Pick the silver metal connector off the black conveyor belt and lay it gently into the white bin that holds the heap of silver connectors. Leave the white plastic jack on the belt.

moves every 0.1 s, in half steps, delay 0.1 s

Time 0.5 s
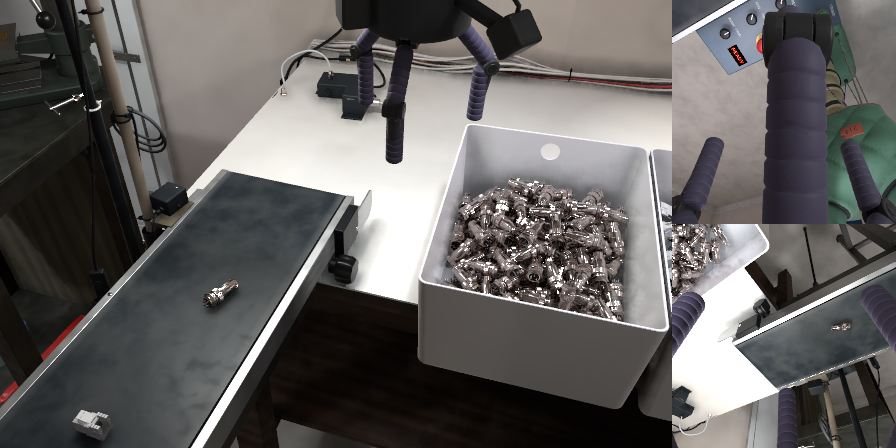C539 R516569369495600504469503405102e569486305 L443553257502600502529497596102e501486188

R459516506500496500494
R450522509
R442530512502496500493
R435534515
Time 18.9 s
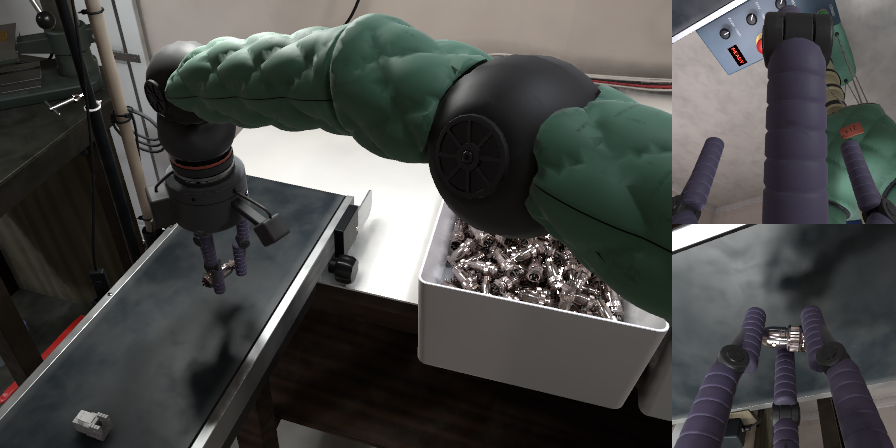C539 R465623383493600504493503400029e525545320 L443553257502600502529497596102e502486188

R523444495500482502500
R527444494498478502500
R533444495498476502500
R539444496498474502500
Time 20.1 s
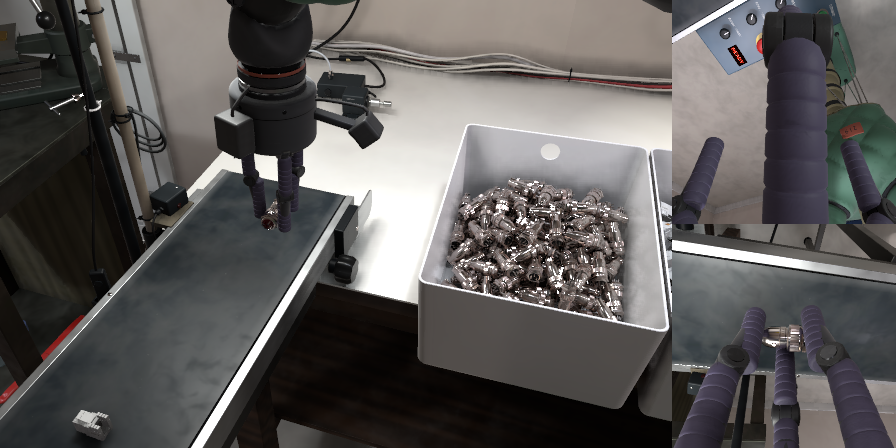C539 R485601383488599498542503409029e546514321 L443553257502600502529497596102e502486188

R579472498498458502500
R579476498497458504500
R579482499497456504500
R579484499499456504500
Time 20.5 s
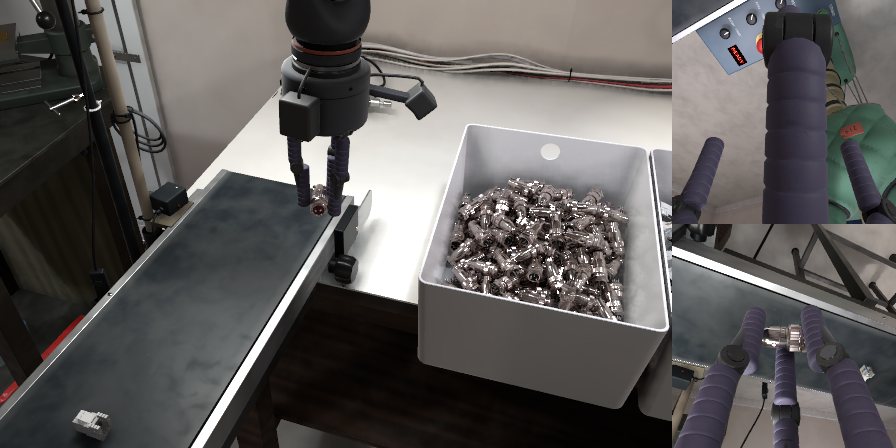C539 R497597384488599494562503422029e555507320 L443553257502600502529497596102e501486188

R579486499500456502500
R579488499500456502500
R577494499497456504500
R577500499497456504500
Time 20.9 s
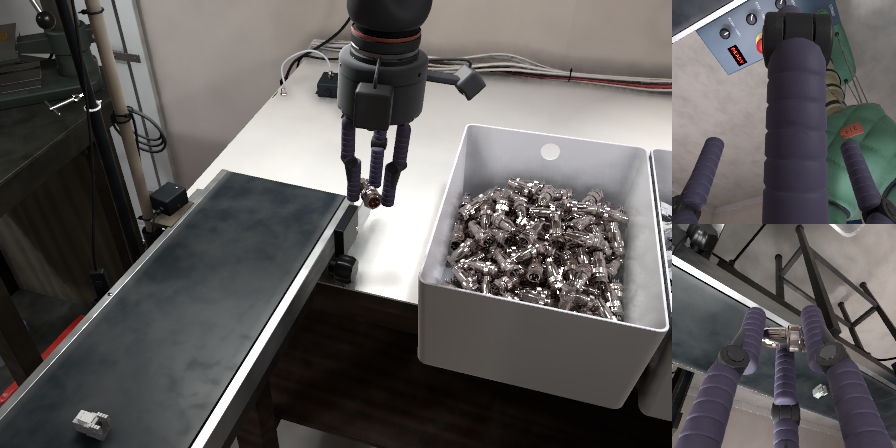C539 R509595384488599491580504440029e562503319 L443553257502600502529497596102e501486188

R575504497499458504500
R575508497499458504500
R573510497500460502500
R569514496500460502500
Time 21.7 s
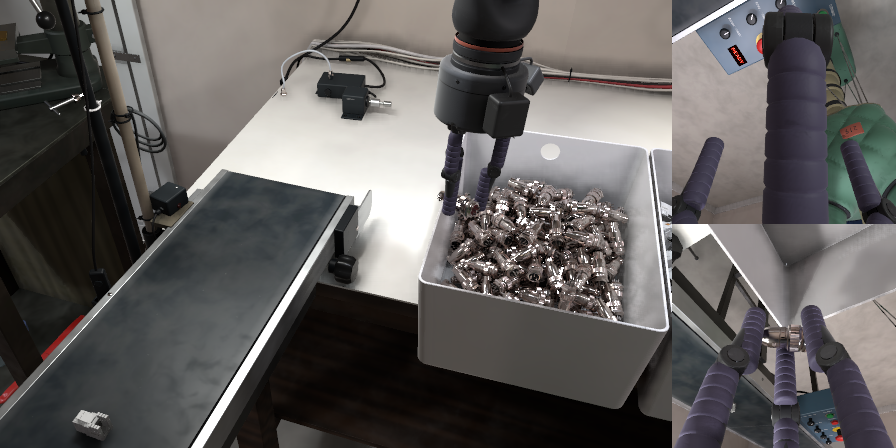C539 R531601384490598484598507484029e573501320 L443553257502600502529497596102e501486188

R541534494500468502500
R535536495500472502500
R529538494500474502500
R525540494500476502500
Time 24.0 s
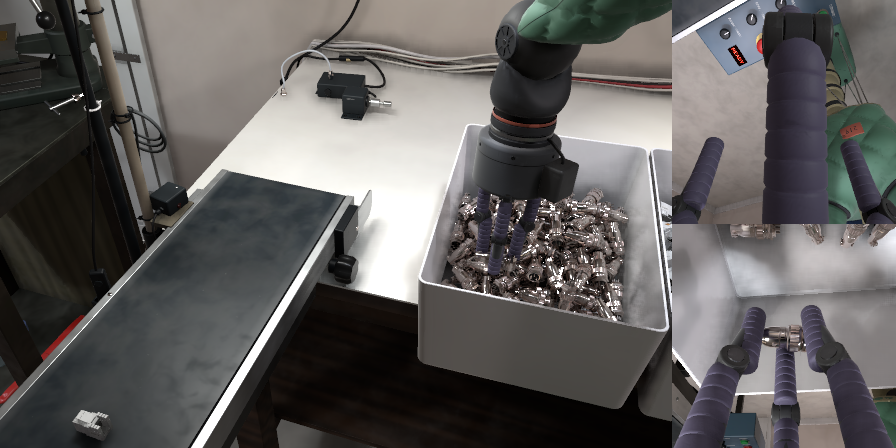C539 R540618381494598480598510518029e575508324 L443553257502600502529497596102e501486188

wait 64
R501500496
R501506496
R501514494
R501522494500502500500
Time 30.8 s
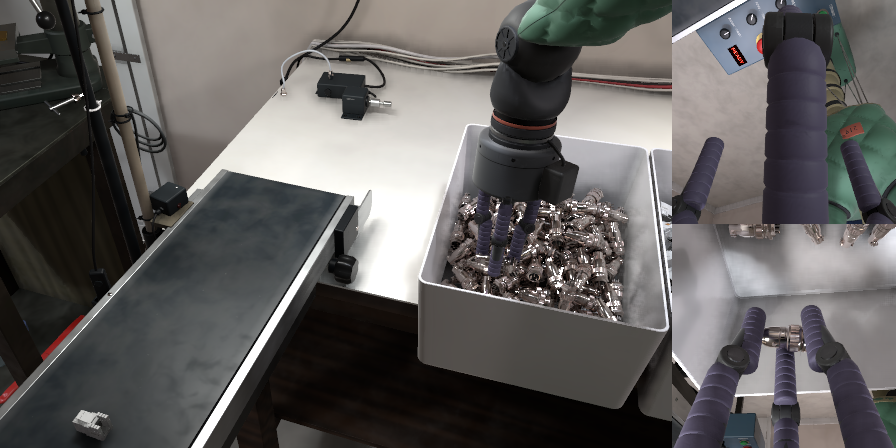C539 R540620381494598480598510518029e574508325 L443553257502600502529497596102e501486188

R501534494
R499544494
R499550492500504500500
R497552492
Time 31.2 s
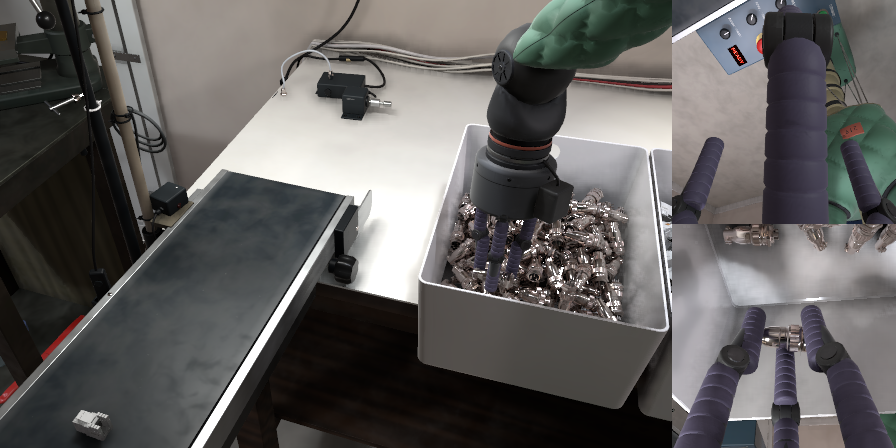C539 R540627381494598479598510517029e573512327 L443553257502600502529497596102e501486188

R497552493
R497552492500504500500
R499550494
R499548492
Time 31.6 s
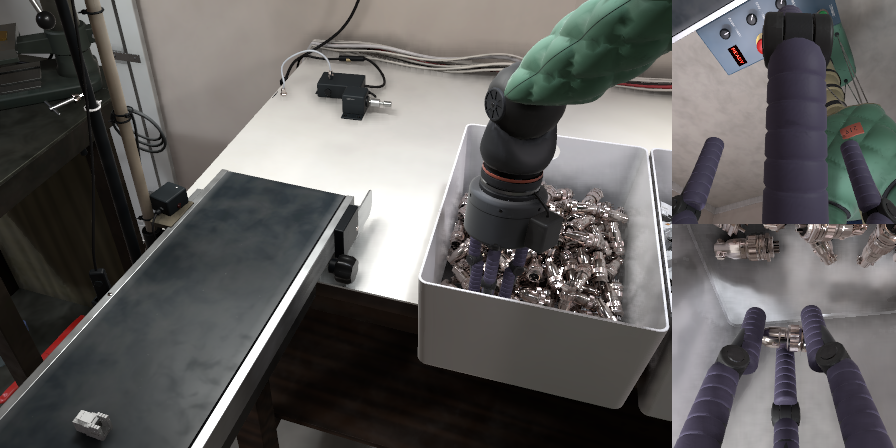C539 R539636380494598479598510515029e572518329 L443553257502600502529497596102e501486188

R499542494502502500500
R499536494
R499524494502502500500
R501516494
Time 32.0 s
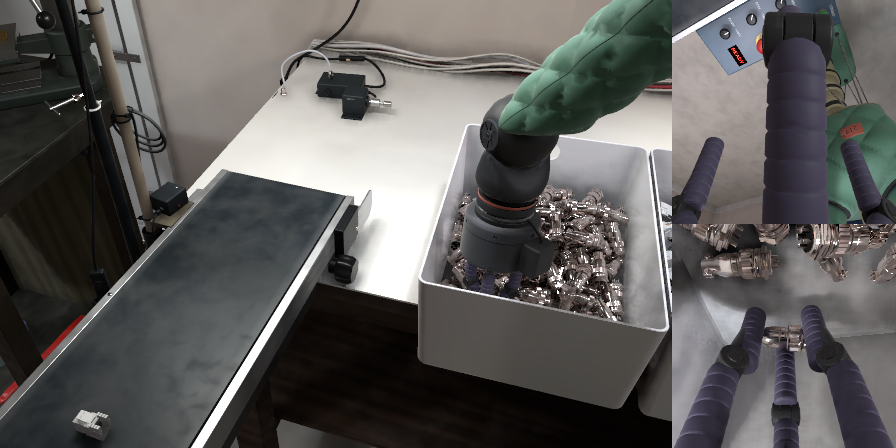C539 R539643379493598480599510514029e571522331 L443553257502600502529497596102e501486188

hold
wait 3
R500496498
hold
hold
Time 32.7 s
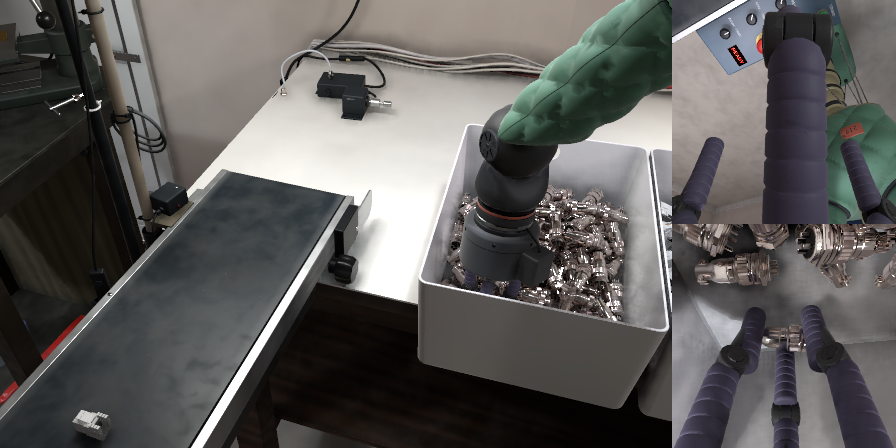C539 R539645379493598480599510513029e571523331 L443553257502600502529497596102e501486188

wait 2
R501500496
R501504496
R501508496
R501508496
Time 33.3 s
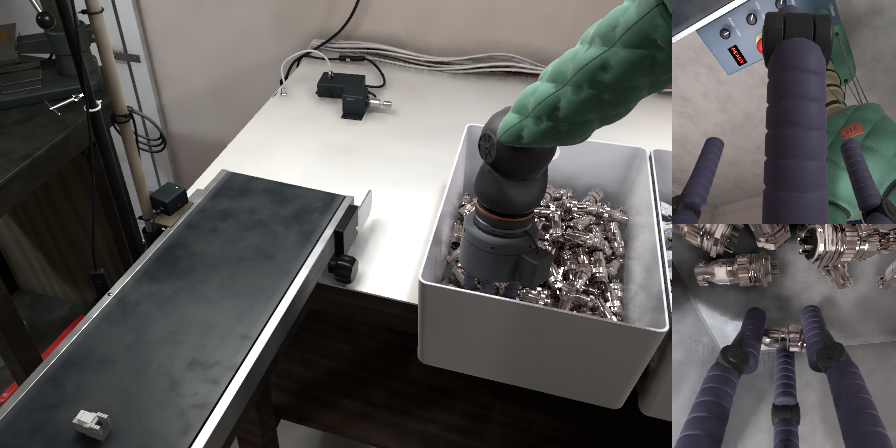C539 R538646379493598480599510513029e571524332 L443553257502600502529497596102e501486188

R501508496
R501506496
R501506496
R501506496
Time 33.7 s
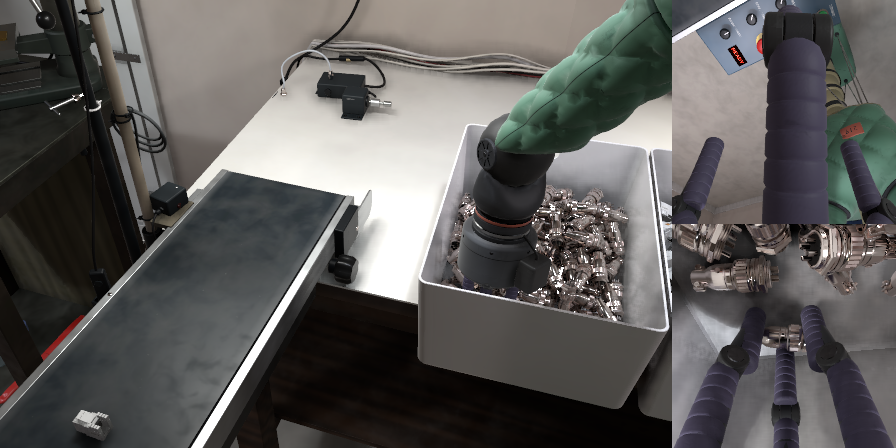C539 R538648379493598480599510513029e570525332 L443553257502600502529497596102e501486188

R503504496
R503502496
R503500496
R501500496
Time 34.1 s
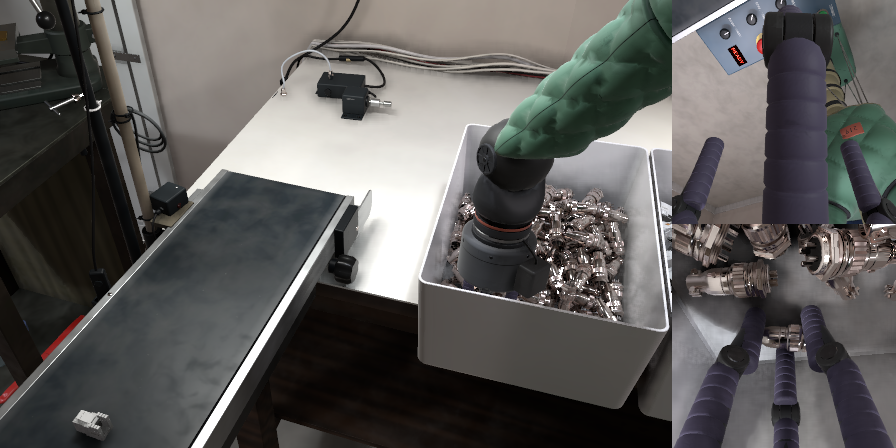C539 R539649379493598480599510513029e570526332 L443553257502600502529497596102e501486188

R501500496
R501502496
hold
R502500498
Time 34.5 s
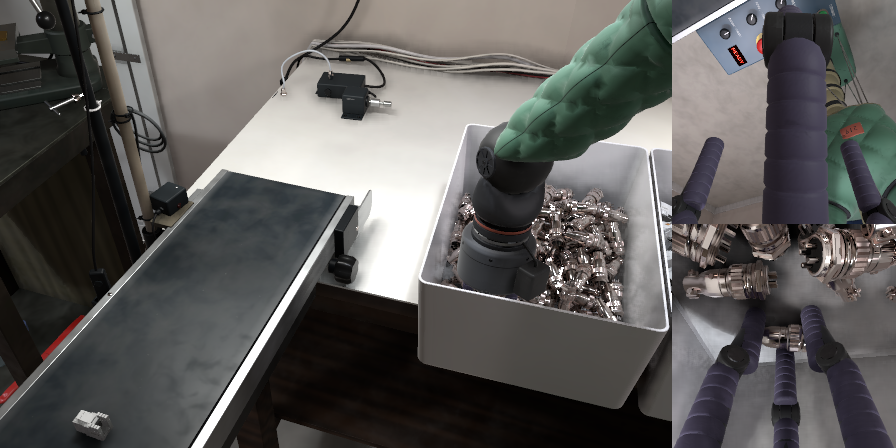C539 R538650378493598480599510513029e570527332 L443553257502600502529497596102e501486188

R502498498
R502498498
R503500496
hold
R501500496
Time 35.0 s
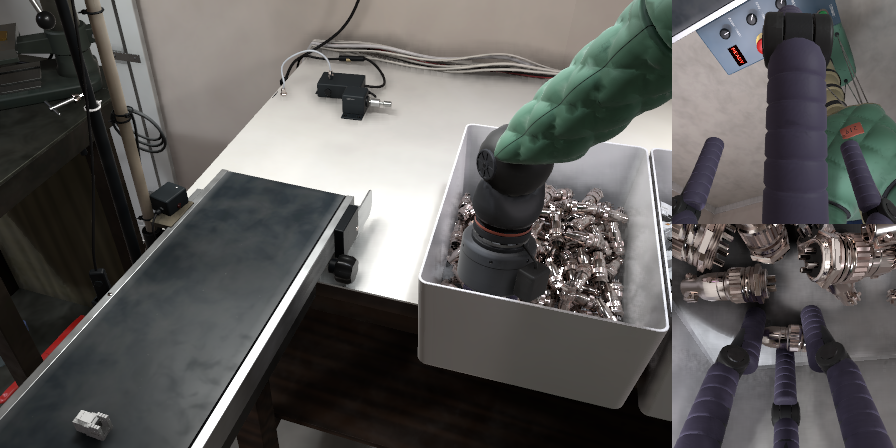C539 R539650378493598480599510513029e570527333 L443553257502600502529497596102e501486188

R501496496
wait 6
R502496498
hold
hold
hold
hold
hold
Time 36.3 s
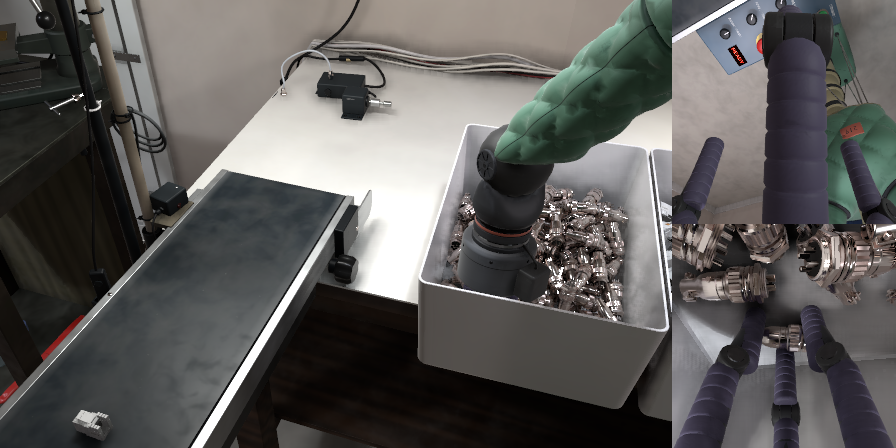C539 R539650378493598480599510513029e570527333 L443553257502600502529497596102e501486188

hold
hold
hold
hold
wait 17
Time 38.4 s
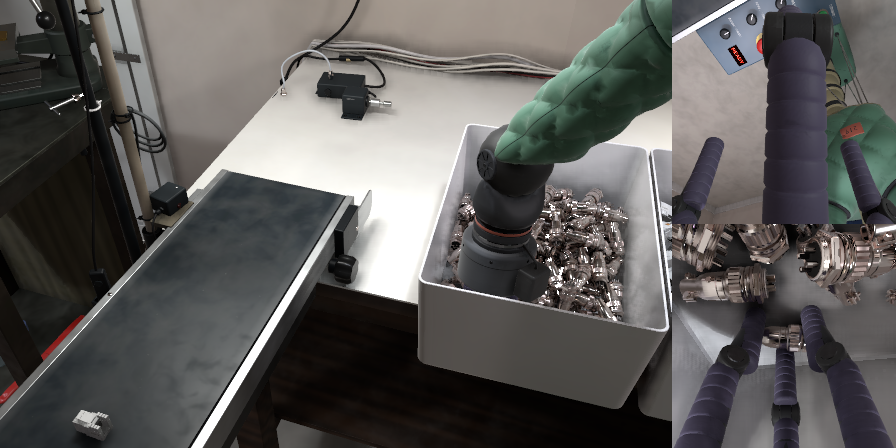C539 R539650378493598480599510513029e570527333 L443553257502600502529497596102e501486188

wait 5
R501496496500500500514
R501496496500500500512
hold
hold
hold
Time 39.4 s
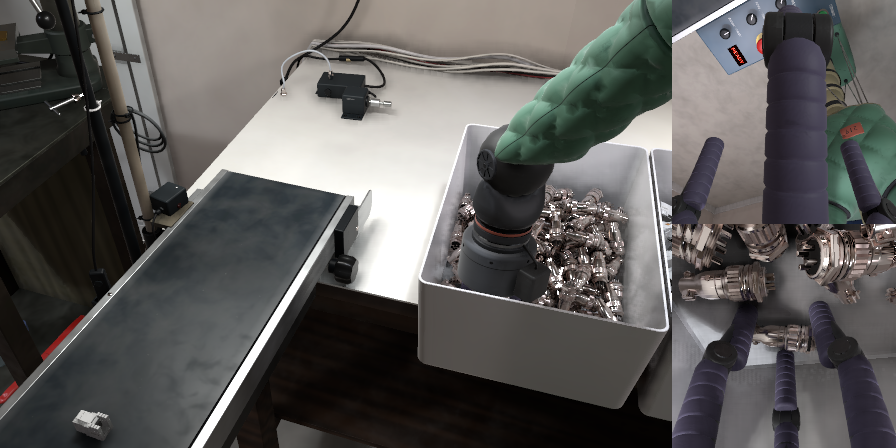C539 R539650378493598480599510513041e570527333 L443553257502600502529497596102e501486188

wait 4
R502492498
R502488498
R502480500
R502470500
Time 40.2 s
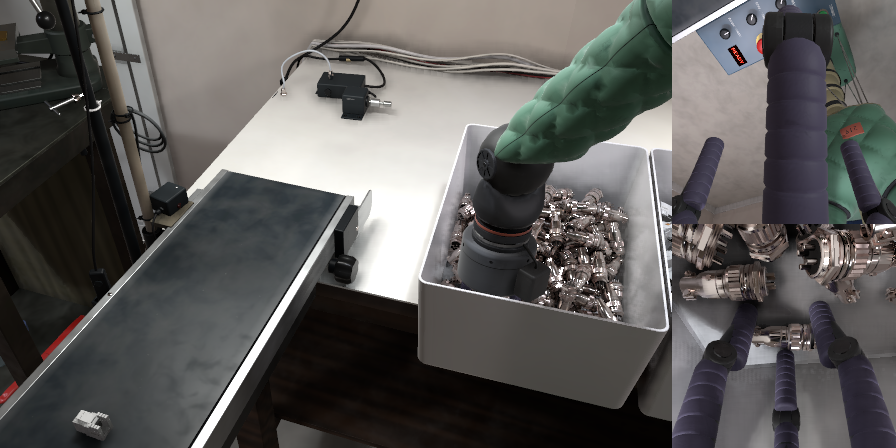C539 R539649378493598480599510513041e570526332 L443553257502600502529497596102e501486188

R502462502
R502454502
R503448505
R503440507
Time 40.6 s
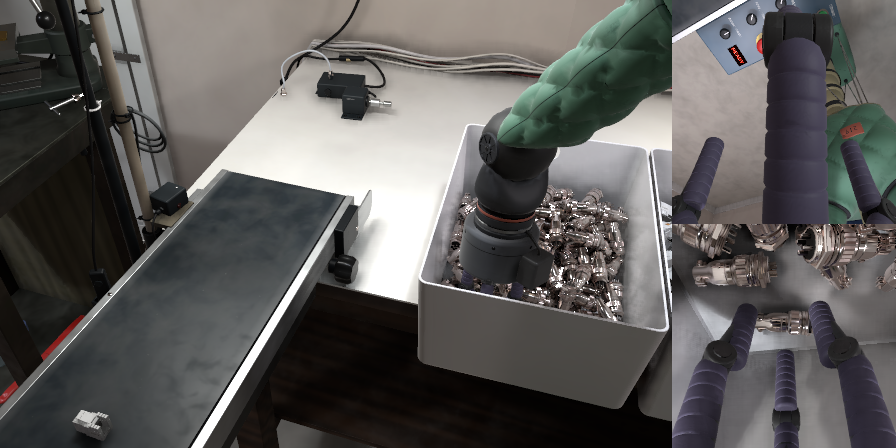C539 R539644379493598480599510513041e571522331 L443553257502600502529497596102e501486188

R503436507
R503432508
R505428509
R507424507
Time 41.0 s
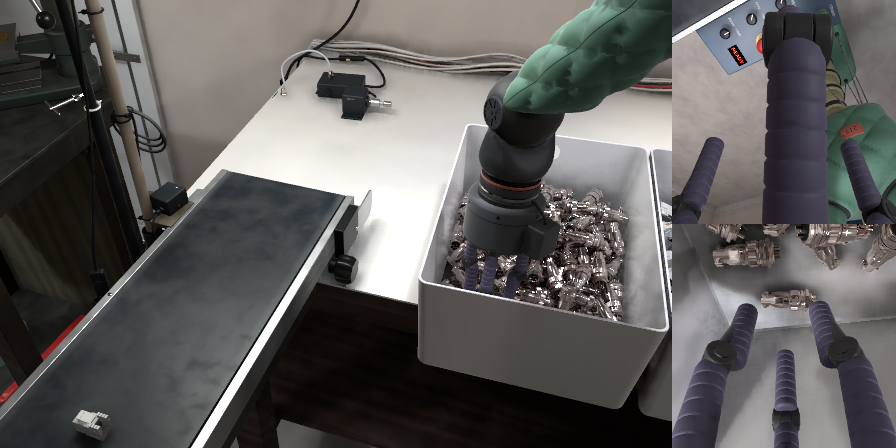C539 R539634381493598480599510513041e573515328 L443553257502600502529497596102e501486188

R507422507
R507420507
R505418507
R505418505500502500500
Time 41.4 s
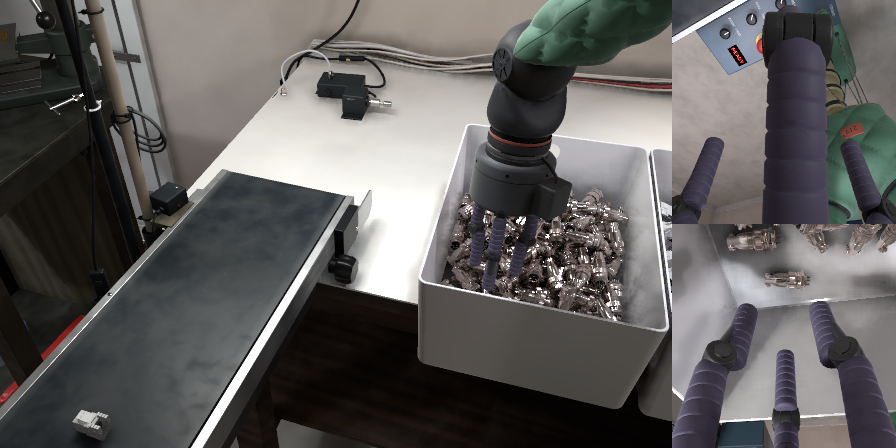C539 R540621383493598480599510513041e574509325 L443553257502600502529497596102e501486188

R503418505498504500500
R505420507500504498517
R503424507500506498500
R503426507500506498534
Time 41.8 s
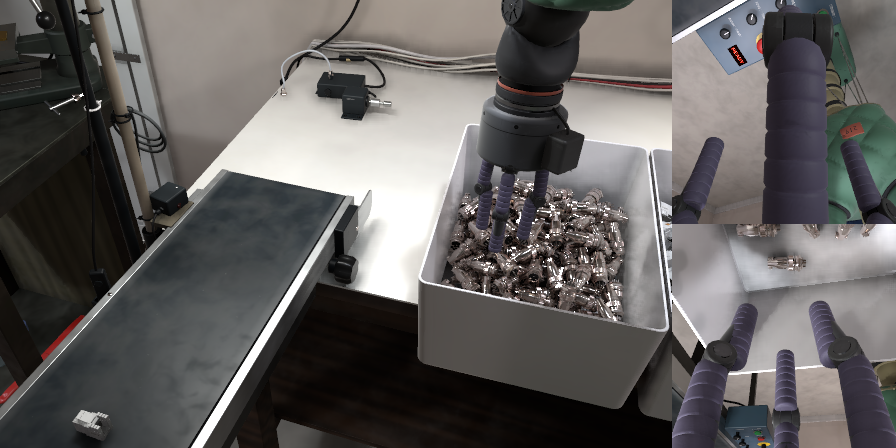C539 R541608384493598480599509512041e576503321 L443553257502600502529497596102e501486188

R503430505498508500500
R503436505498506500540
R504442503498506500540
R503446505500506500540
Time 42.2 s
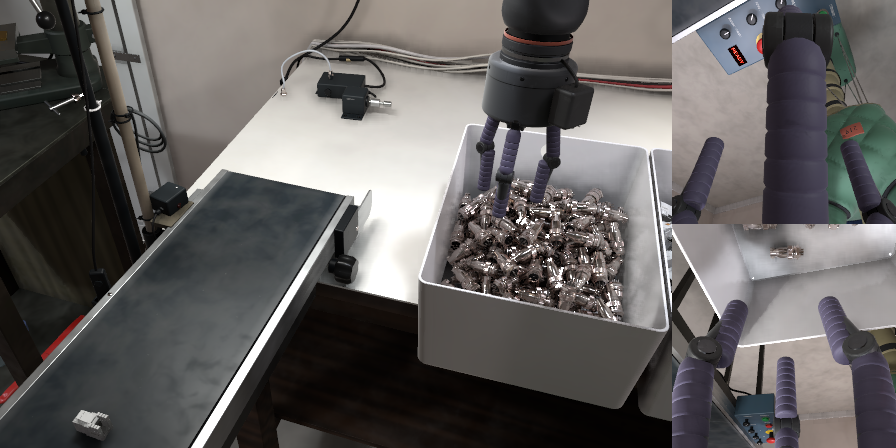C539 R541597385493598480599509508072e577499319 L443553257502600502529497596102e501486188

R504452503500506500500
R504462501500506498500
R502472498
R502480500500504500500
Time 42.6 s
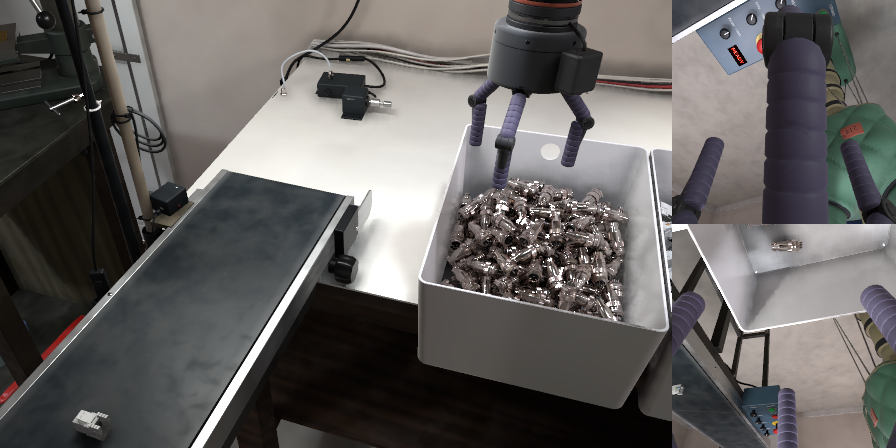C539 R541590386493598480600508504102e577497318 L443553257502600502529497596102e501486188

R502486498
hold
hold
hold
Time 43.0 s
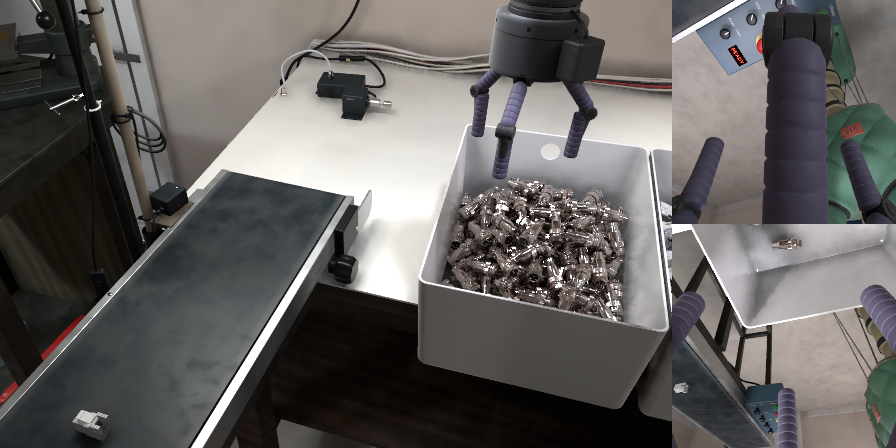C539 R541589387492598480600508503102e577497317 L443553257502600502529497596102e501486188

hold
hold
hold
hold
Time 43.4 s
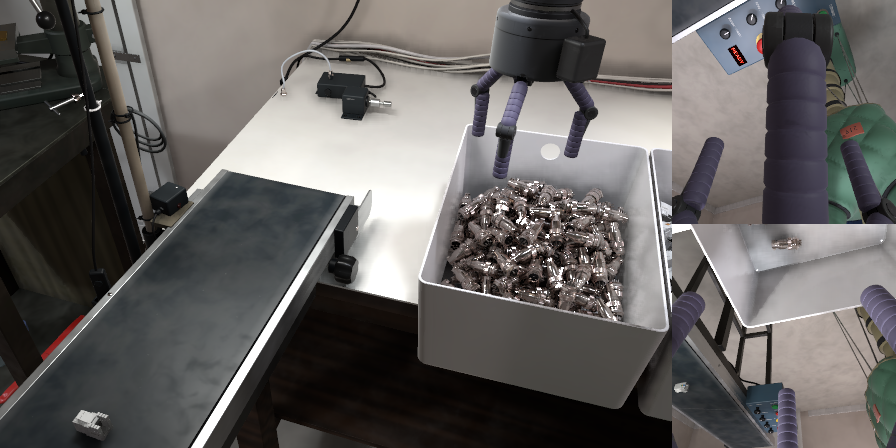C539 R541589387492598480600508503102e577497317 L443553257502600502529497596102e501486188

hold
hold
hold
hold
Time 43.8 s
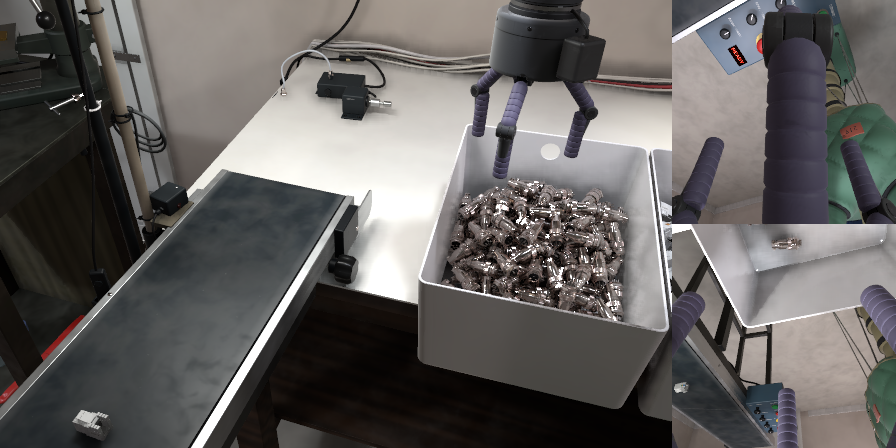C539 R541589387492598480600508503102e577497317 L443553257502600502529497596102e501486188

done
